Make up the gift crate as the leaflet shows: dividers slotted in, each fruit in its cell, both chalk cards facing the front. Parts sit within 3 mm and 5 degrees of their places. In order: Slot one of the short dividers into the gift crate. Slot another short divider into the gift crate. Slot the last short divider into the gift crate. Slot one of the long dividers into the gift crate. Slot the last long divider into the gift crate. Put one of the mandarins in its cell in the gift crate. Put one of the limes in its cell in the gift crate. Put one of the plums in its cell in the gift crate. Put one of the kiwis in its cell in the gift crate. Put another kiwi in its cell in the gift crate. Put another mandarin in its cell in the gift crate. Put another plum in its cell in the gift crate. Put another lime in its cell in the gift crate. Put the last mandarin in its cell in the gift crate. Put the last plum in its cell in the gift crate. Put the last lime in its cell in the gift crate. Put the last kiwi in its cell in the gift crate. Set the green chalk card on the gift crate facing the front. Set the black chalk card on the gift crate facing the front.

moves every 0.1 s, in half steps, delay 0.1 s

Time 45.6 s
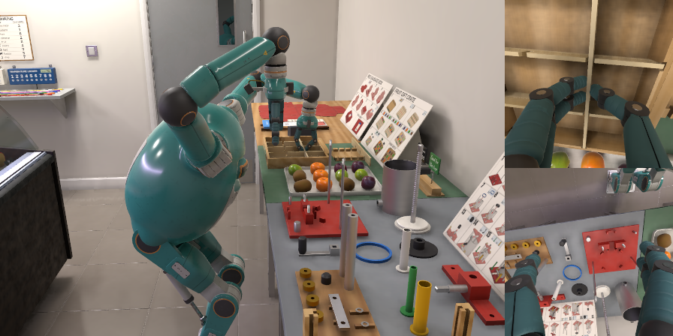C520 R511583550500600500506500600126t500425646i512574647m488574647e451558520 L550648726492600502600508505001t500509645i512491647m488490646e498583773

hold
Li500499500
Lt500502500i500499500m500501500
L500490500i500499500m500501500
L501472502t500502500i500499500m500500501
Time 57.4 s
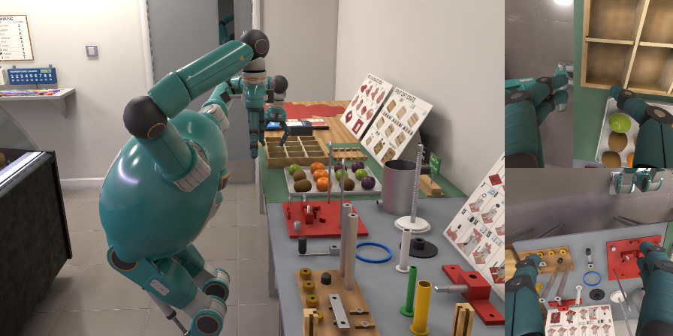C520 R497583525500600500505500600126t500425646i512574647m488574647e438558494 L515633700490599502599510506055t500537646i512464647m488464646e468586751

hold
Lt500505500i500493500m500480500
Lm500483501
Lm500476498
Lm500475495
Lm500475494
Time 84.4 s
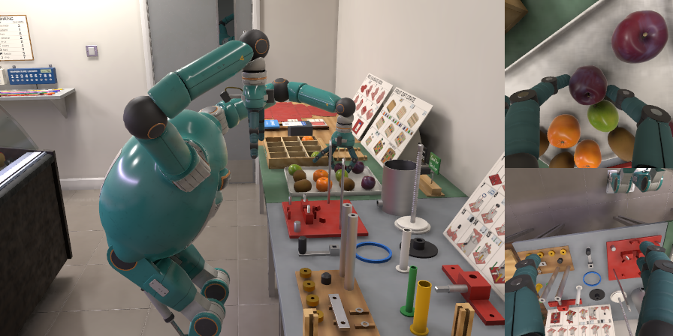C520 R497583525500600500505500600126t500425646i512574647m488574647e438558494 L578649667497600502585503447080t500530645i512470648m488397628e523583714

Lt500496498
Lt500494498
hold
hold
L500492500
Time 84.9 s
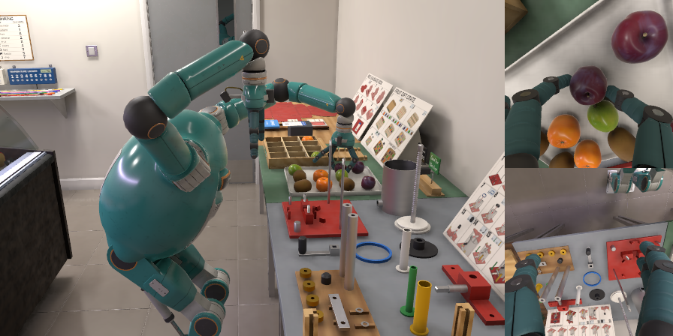C520 R497583525500600500505500600126t500425646i512574647m488574647e438558494 L578650667497600502585503447078t500529643i512471649m488397628e523583714

L500482500
L500458500e494476496
L500436504
L495428525
L485436550
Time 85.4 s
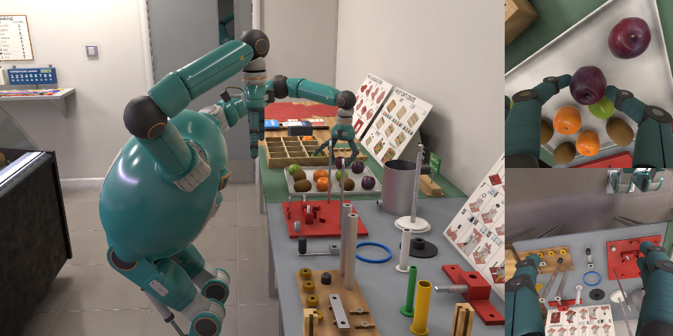C520 R497583525500600500505500600126t500425646i512574647m488574647e438558494 L578641667497600501585503447078t500529643i512471649m488397628e522579714

L479462576
L474488594501500502500
L474500601
L472502602
L473502604e446502548
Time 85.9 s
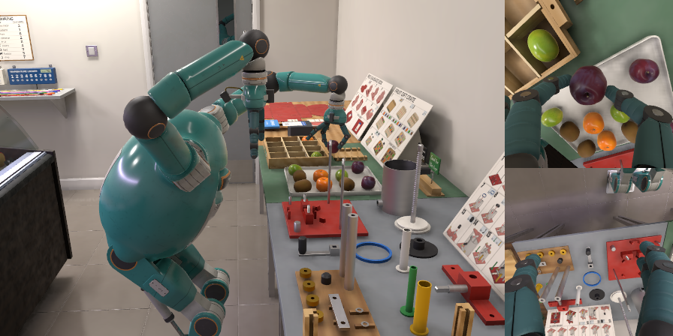C520 R497583525500600500505500600126t500425646i512574647m488574647e438558493 L572632688497600502585503447078t500529643i512471649m488397628e511578727

L473502604501502502500
L472500602
L473500604503500501500
L473500604503500501500
L472502602
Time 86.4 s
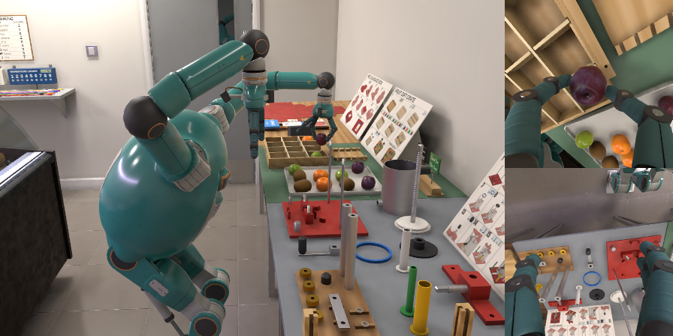C520 R497583525500600500505500600126t500425646i512574647m488574647e438558493 L565633717496600502584504446078t500529643i512471649m488397628e497580739

L473504600501500502500
L475506592
L483516567
L489524539
L496518518
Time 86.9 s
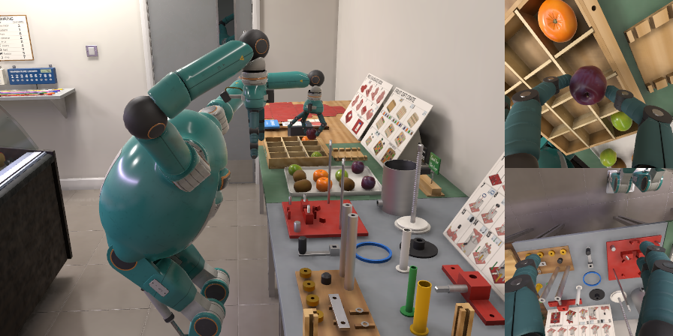C520 R497583525500600500505500600126t500425646i512574647m488574647e438558493 L558635742495600502584505446078t500529643i512471649m488397628e487583745

hold
L500500500
hold
L500502500
L502518499
L503536501
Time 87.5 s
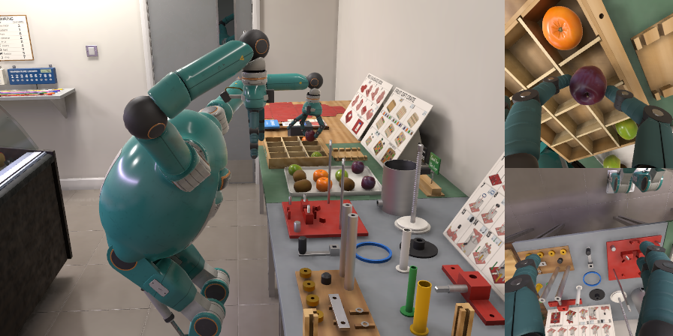C520 R497583525500600500505500600126t500425646i512574647m488574647e438558493 L558637745495600503584506446078t500529643i512471649m488397628e486584745

L503542501500502500500
L500540500
L500530500
L500520500
L500510500
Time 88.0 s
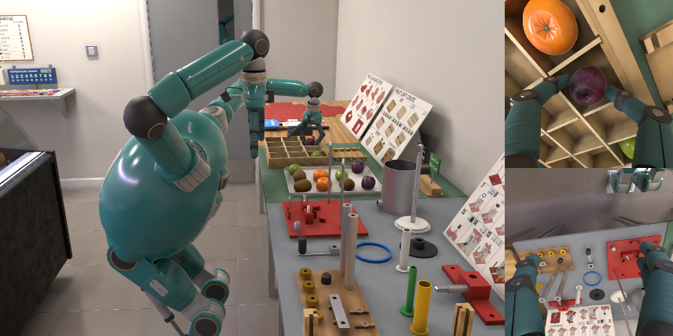C520 R497583525500600500505500600126t500425646i512574647m488574647e438558493 L558647745495600503584506446078t500529643i512471649m488397628e487586746

hold
hold
Lt500508500i500492500
Lt500514500i500490500
Lt500515501i500489500
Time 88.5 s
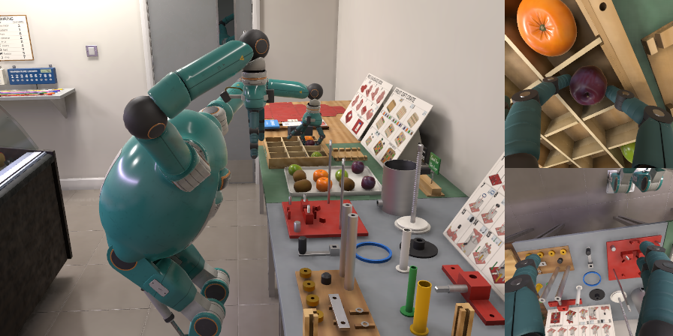C520 R497583525500600500505500600126t500425646i512574647m488574647e438558493 L558648745495600503584506446081t500531643i512469649m488397628e487586746

hold
L502502499t500511502i500492500
Li500491499
Lt500508502
Lt500505501i500490500
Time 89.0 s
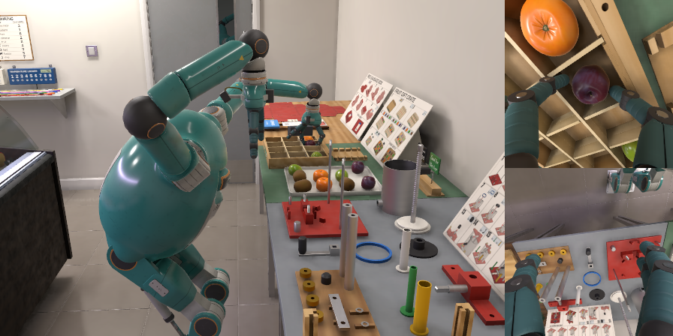C520 R497583525500600500505500600126t500425646i512574647m488574647e438558494 L557648745496600503583505445087t500536644i512466648m488397628e486586746

Lt500503499i500488500
Lt500501498
Lt500503498
Lt500503498i500492501
L500502500i500495501
L500500500t500504500i500498501
